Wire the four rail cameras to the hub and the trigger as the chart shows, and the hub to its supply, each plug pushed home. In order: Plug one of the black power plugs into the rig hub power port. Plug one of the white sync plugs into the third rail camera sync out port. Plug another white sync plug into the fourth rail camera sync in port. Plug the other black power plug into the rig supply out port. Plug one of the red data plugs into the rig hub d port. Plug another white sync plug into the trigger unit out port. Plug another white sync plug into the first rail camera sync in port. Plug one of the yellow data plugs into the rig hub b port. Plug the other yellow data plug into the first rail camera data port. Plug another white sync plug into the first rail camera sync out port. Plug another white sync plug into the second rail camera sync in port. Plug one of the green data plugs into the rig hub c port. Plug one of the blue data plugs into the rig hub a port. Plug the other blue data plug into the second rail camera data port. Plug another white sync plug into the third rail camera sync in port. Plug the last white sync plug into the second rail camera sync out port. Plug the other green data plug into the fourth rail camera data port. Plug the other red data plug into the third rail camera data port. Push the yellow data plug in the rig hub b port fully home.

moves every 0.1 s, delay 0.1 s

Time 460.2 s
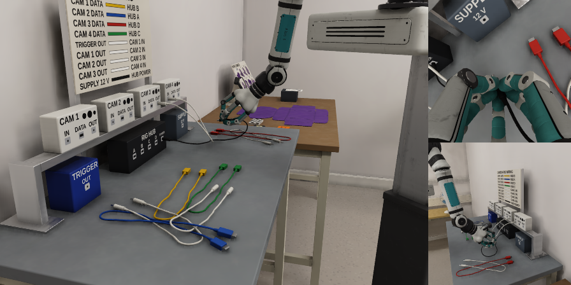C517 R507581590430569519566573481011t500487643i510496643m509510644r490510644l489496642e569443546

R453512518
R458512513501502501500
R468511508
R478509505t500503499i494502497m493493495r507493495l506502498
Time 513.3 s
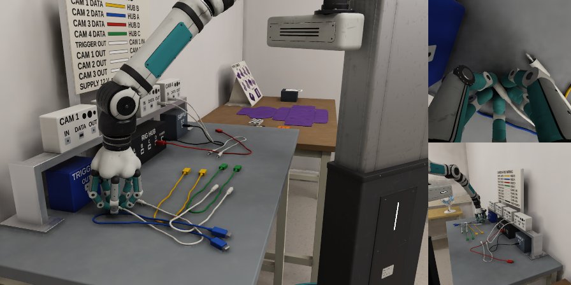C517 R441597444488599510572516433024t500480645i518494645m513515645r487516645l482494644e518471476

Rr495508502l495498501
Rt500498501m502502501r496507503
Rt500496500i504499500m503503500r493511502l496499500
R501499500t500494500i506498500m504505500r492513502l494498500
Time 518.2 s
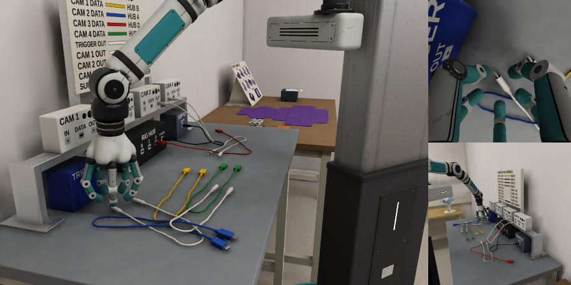C517 R440591445495600504578506437048t500467646i530490646m519526647r481526647l469490646e516467480

hold
R503504497500502500500t500501500i499501500m498498500r501498500l501501500
R506510494500504500500t500505500i496502500m497495500r503495500l505502500
R506512495500503500500m497495500l504501500
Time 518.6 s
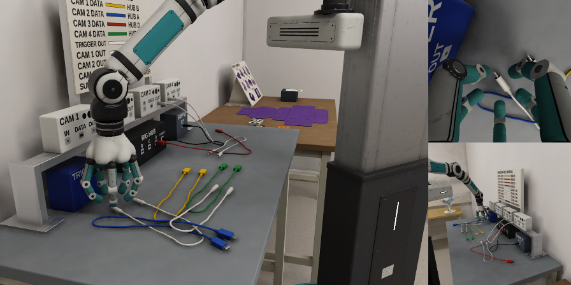C517 R440592444496600503577505437048t500468646i531490646m519526647r481526647l469490646e516468480

R504510497t500505500i495501500m496495499r504495499l505501500
R502506500499501500500t500505500i495501500m497496499r503496499l505501500
R502503501t500505500i495501500r502497500
R500501501t500501499i498500499r501499499l501501499
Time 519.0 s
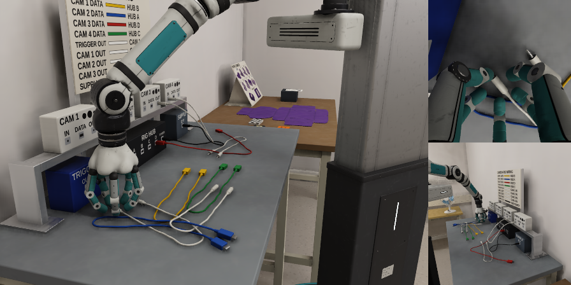C517 R442597442496600503575505434035t500474647i526492647m515520646r485520646l474491647e517473479

R501503501t500501500i498501500m499498500r501498500l501501500
R500502502i499501500m499498500l501501500
R500502502
R500502502r501499500
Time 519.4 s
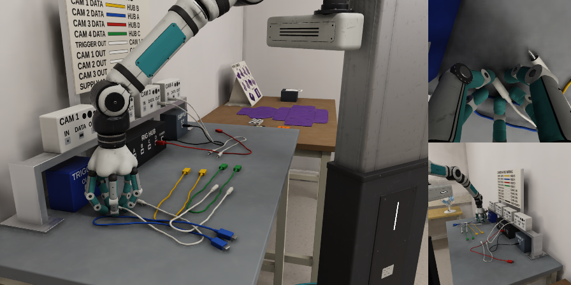C517 R441598442496600503575505434030t500476646i523493646m513518646r487518646l476493646e517474479

R500502502m499499500l501500500
hold
Ri499500500r500499500
hold
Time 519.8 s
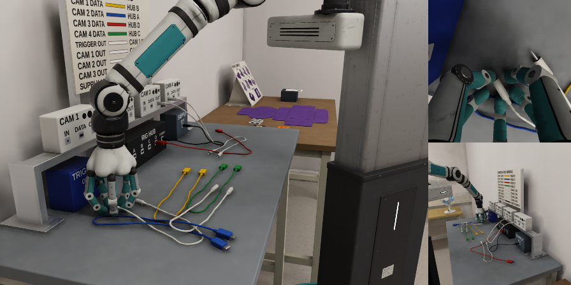C517 R441598442496600502575505434028t500477646i522493646m513517646r488518646l478493646e517475479

Rr500498500
Rt500502500i498501499m498498499r501497499l503501499
R502501502t500505498i493502497m495494497r504493497l507502497
R501500503t500506498i492502496m494493496r505492496l508503496
Ri493502497l507502497
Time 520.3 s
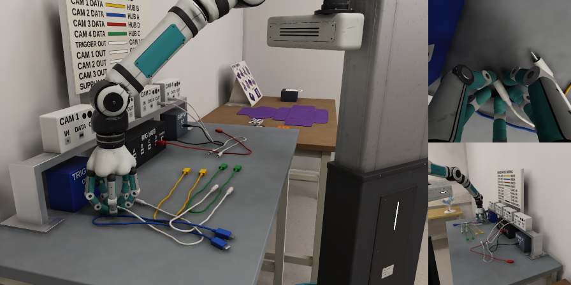C517 R441598443496600503575505434023t500479646i518494645m511515646r489515645l482494645e517475479

R501500502t500504498m496495497r504495497
hold
R501500501500500500500
hold
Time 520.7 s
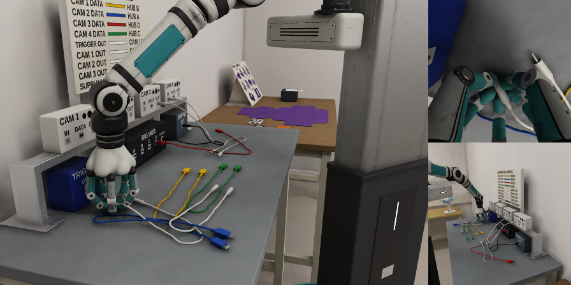C517 R440598443496600503575505434018t500481645i513496643m510512645r490512644l487496642e517475480

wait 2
Rt500502500i501500501m497498499r503498499l499500501
Rt500501500i503499501m498499499r502500499l497499501
R502500501t500500501i504499502m499500500r501501501l496499502
R502501501t500499501i504499502m499501500l496499502
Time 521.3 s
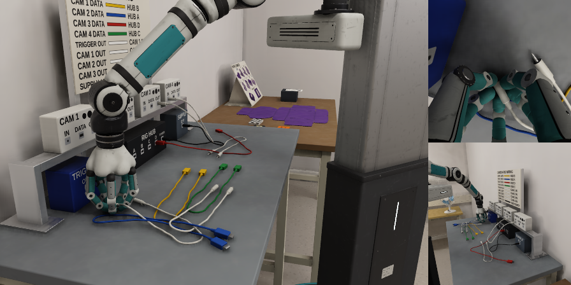C517 R440598443496600503575505434018t500481645i514495643m511512645r490512644l486495643e517476480

Ri503499502m499501500r500501501l496499502
Ri503499501m500501500r500501500
Ri501499501m499500500
Rm499500500
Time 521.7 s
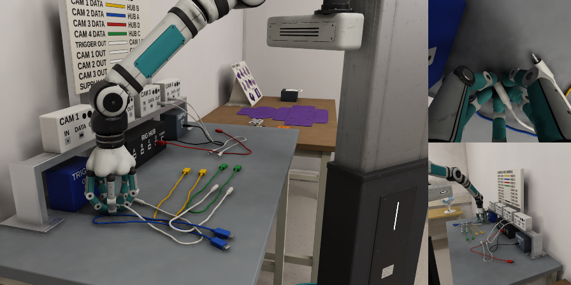C517 R440598443496600503575505434021t500480645i518494645m511514645r489514645l482494645e517476480

hold
hold
R502499501502500502500i501500500r501501501
R502498501504500504500
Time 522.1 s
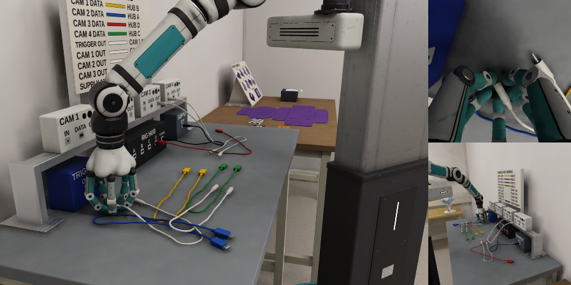C517 R440598443496600503575505434021t500480646i518494646m511514646r489514645l481494645e517476480

R503497500507500508500
R503497500510500511500
R504497499511500512500
R504498499511500512500
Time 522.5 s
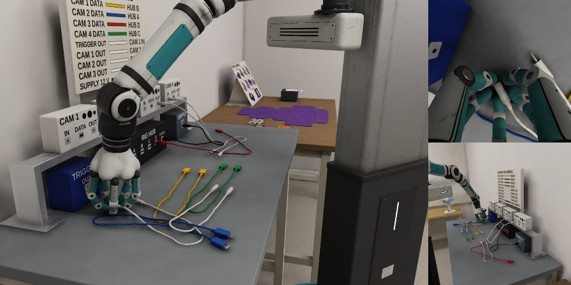C517 R441598443483598514573522435022t500480646i519494646m511514646r489514646l481494645e519471476

R504499499511500513500
R503499499511500513500
R503499500512500512500
R503499500512500512500r500501500
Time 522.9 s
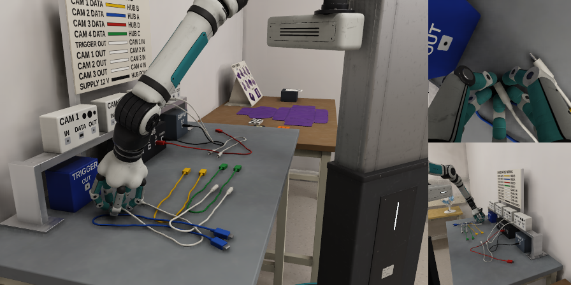C517 R441597442466589529567545441021t500480646i519494646m511514646r489514646l481494645e523470469

R504499500511500513500
R504499500511500512500
R503500500507500508500
hold
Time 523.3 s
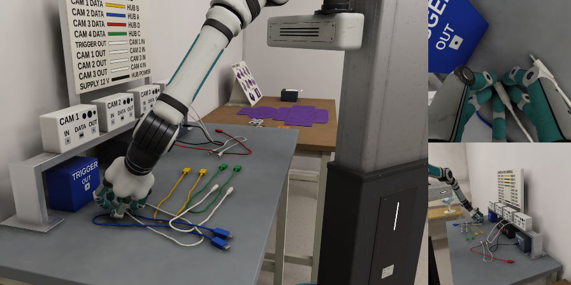C517 R442596442452577542558564449021t500480646i519494646m511514646r489513645l481494645e528476463

hold
hold
R501498502t500501500i498501499m498499499r501500500l501500500
R502497501t500504498i494502497m496496497r503497498l505501498
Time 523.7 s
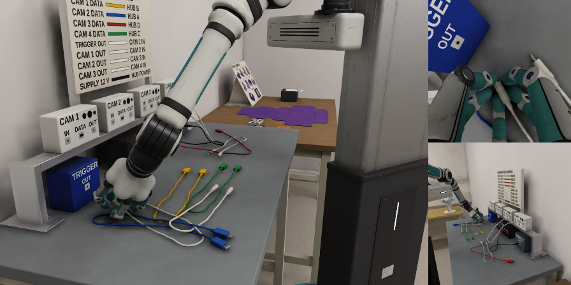C517 R442596442451576543557565450021t500480646i519494646m511514646r489513645l481494645e528477463

R502496500t500505498i493502497m495494497r504495497l507502497
R503495500i494502497m496495497r504495497
R502492500m497496498
R501489500t500503499i498501499l502501499
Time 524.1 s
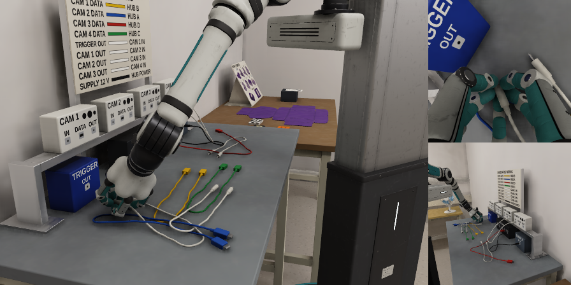C517 R443595441451576543557565450012t500484644i513496643m508510644r492510643l487496643e528475462

R500488501r502498499
R500490502m498497499
R500493502i498501500r502497499
Rl502501499
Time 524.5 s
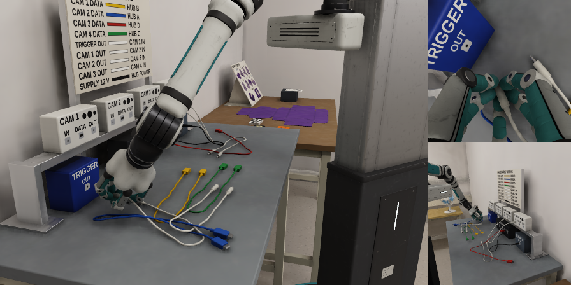C517 R442591441451576543557565450012t500484645i513496643m508510644r492510644l487496643e528471462

Rt500503499m497496498
Ri498501499r503497498
hold
hold
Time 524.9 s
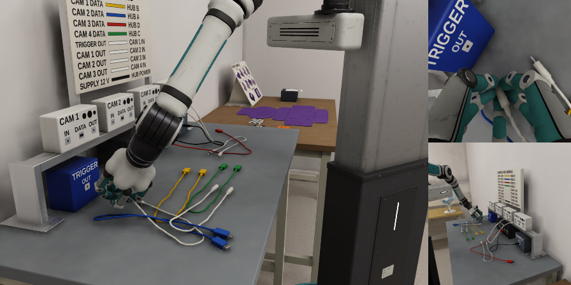C517 R442591441451576543557565450011t500484645i512496643m507510644r492510644l488496643e528471462

hold
hold
hold
R502504506498500498500r502496498
R503510509497500496500l502500500
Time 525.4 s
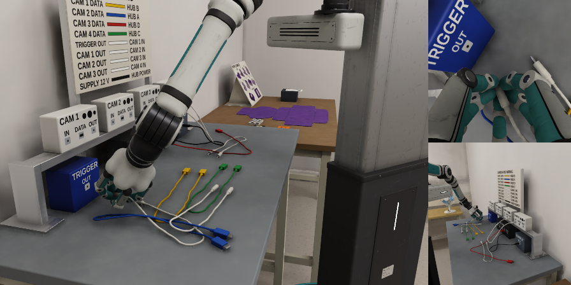C517 R443591441451576543557565450011t500484645i512496643m507510644r493510644l488496643e528471462

R503511509496500496500i497501498
R502509507496500496500t500502499i498501499m498497498r502498499l501501500
R501505505t500501500i499500500m499499500r501499500
R499502504t500500499i501500500m501500500r500500499l500500499
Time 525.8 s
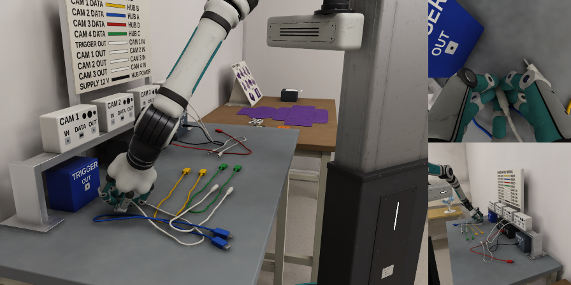C517 R443596444456581539561559446011t500484645i512496643m507510644r492510644l487496644e526471464

R499498503t500499500m500501500r500500499l499500499
R498496504t500501499i500500499m500499499l500500499
R498494504t500501500i499500500m500500499
R498493504499500499500t500498500i502499500m501501499r499501500l498499500
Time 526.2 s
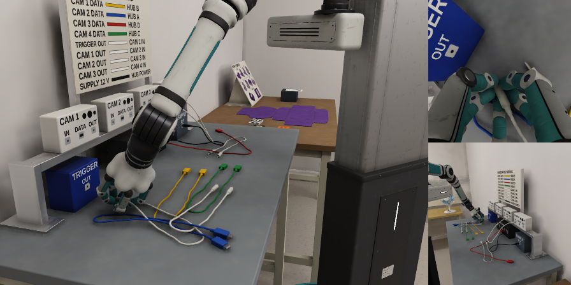C517 R442595445456581539561558446013t500483645i513496643m508511645r492511644l487496643e526470465

R498491504494500494500t500494500i506498501m504505500r496505500l494498501
R497490506490500489500t500488501i512496502m509512501r492512501l488496502
R497492505489500487500t500486501i515495503m510513502r491513502l485495503
R499495503489500487500t500490501i512496502m508511502r493511502l487496503
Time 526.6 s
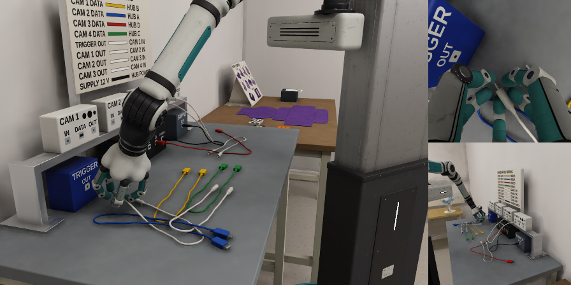C517 R441592447465589530566546441030t500475646i520493645m513518645r487517644l479493644e523465468

R500496502489500488500i508498502l493498502
R500497502489500488500i504499501r498503501l497499501
R501498501489500488500
R501498501489500488500l499500500
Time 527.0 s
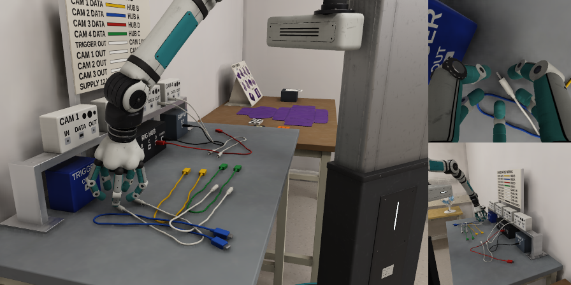C517 R441592447482597516573524436048t500468646i530490647m519526646r481526646l470490646e519462475

R501499501491500490500
R501499500494500493500
R501499500496500496500
R500499501497500498500
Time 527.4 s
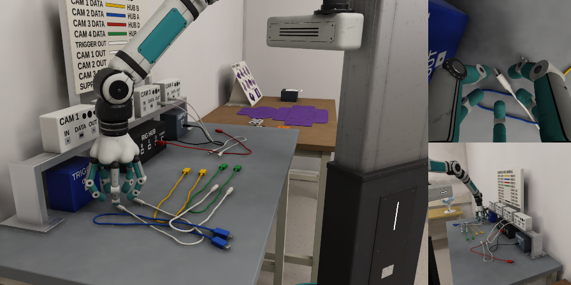C517 R442592446495600505575507434049t500468646i530490647m519526646r481526646l469490646e516464479

hold
hold
hold
R504509500500501500500t500503500i496501500m498498500r502498500l503501500
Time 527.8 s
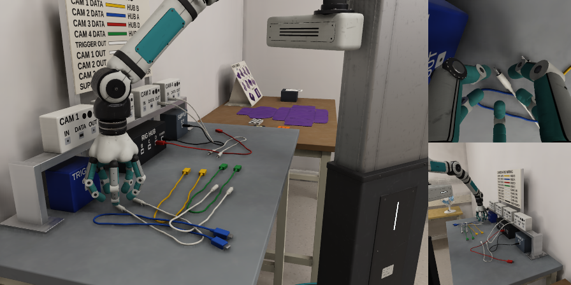C517 R441592446496600503575505434049t500468646i530490647m519526646r481526646l469490646e516465480

R507518500500502500500t500506500i495502500m496495500r503496500l504501500
R506516501t500504500i495502500m497497500l504501500
R502506500t500504500i495502500m497496500r503496500l504501500
R501502501t500504500i495501500m497496500r503496500l504501500
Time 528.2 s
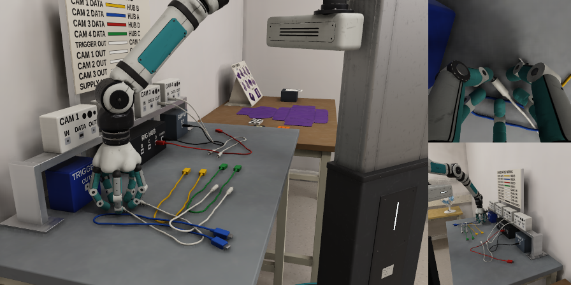C517 R443597446496600503574505433040t500472646i526492647m516523646r484523647l473491646e516469480

R500502501l504501500
R500502502t500501500i498501499m499499499r501498499l502501499
R500503503i498501499m499499499r501498499l502501499
Rt500501500i498501499
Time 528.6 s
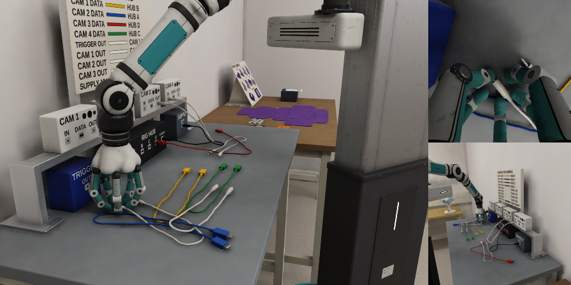C517 R443598446496600502574505433033t500476646i522493646m514519646r486520646l477492646e516470480

R500502503
hold
hold
Rt500499500
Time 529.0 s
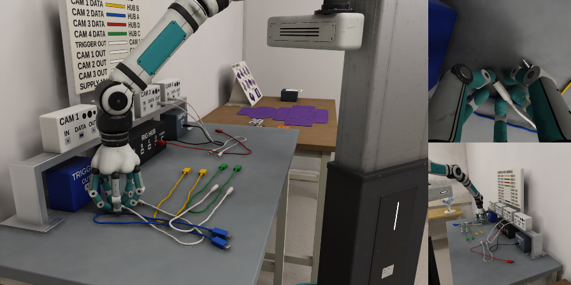C517 R442598446496600502574505433031t500477646i520494646m514519646r487520645l477493646e516471480

hold
R502502503500500500500t500501500i498501500m499498500r501497500l502501500
R502502503496500503500t500503499i495501498m497496499r502495499l504501499
R502502504492500506500r502495499
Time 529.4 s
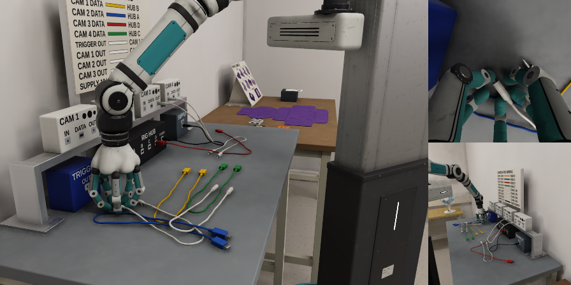C517 R442598446495600501574504433030t500477646i519494646m513518646r487520645l478493646e516471480

R502501504494500505500t500503499i496501498m497497498r502495499l504501498
Rm498498499l503501499
hold
hold
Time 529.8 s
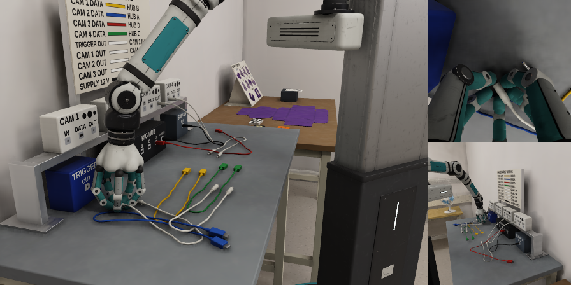C517 R442598446490599494574504433024t500479645i515495644m511515644r488516645l482494644e515465482

Ri499501500r502498499
Rt500502499m498498499l501500500
R501499502
hold
R501499501r502498499
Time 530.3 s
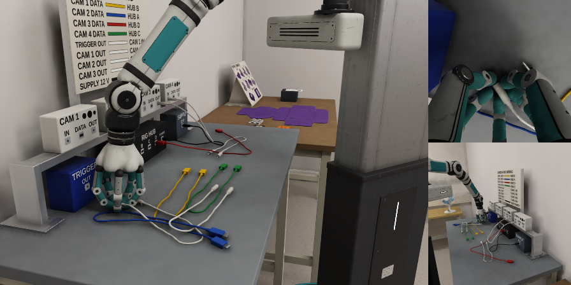C517 R442598447490599495574504433023t500480645i514496644m511515644r488515645l484494644e515465482

hold
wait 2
Rt500501500i501499500m499500500l499500500
R501500501t500500501i501499501r501500500l498500501
Ri503499501m500501501
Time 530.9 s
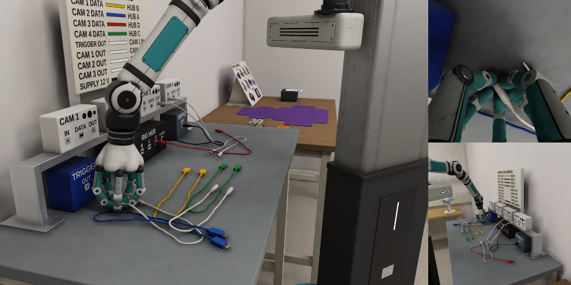C517 R442598447490599495574504433023t500480645i514496644m511515644r488515645l484495644e515465482

Rt500498501i505498502m501503502r499502501l496499502
Ri506498502m502504502r498503502l496498502
Rt500497501i505498502
Ri505498502m502504502r499503501l498499501
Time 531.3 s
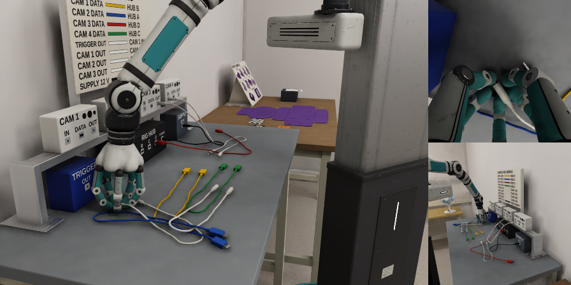C517 R442598447490599494574504433025t500478646i518494645m512515645r487516646l480494646e515465482

R502501501t500499500i505498502m502505502r499503501
Ri506498502m503505502r499503501
hold
Ri506498502m503505502r499502501
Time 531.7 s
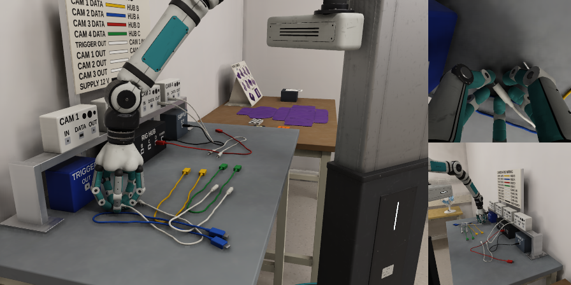C517 R442598447490599494574504432029t500477646i520493646m512517646r487518646l479493647e515465482

hold
Rm503505503
Rt500497500i508498502m504507502r497504500l497499500
R503501501t500494500i512496502m507511502r495507500l494498500
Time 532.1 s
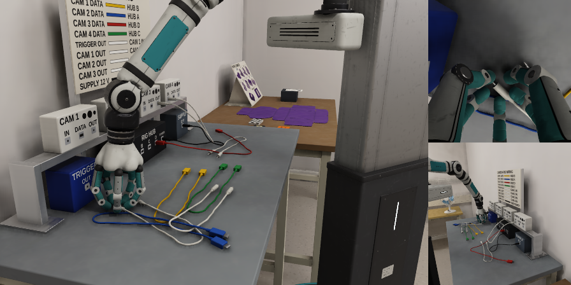C517 R442598447490599494574504432030t500477646i521493646m513518646r486519647l479493647e515465482

R503500501i512496502m508512502r495507500
R504497501i511497502r498503500
R504493501i508498502m505507502r500499500
R504489499i505499501r501498500
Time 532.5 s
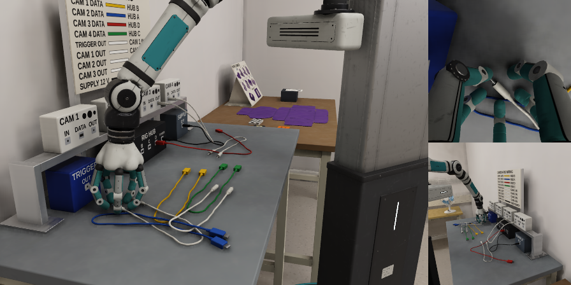C517 R442597447490599495574504433046t500471646i531490647m519526647r482525647l473491647e515464482

R504487498501501501500i496501499m498497499
R503490498i494502499m496494499
R502495499i494502499
Ri496501499m498496499
